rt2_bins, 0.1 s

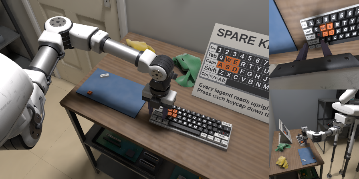R 593 -222 863, -6 0 -100, 4 -100 0, 44. Base. Camera 131 -406 1571, 56 34 -75, 46 -88 -5

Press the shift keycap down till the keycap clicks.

0 130 128 130 128 124 128 154 128 128 128
